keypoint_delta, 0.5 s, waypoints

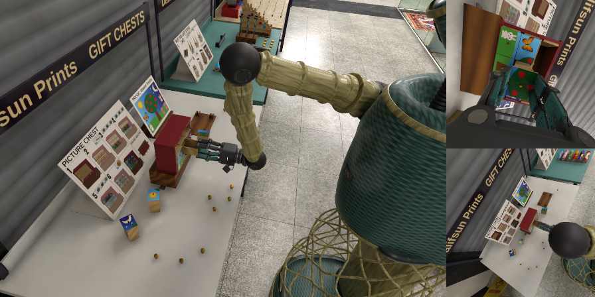R -47 830 935, -97 0 23, 0 -100 0, 45. Base. Camera 987, 3 66 75, 100 -5 0

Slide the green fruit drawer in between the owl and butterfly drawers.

R488499502501493500500510501 B500500500
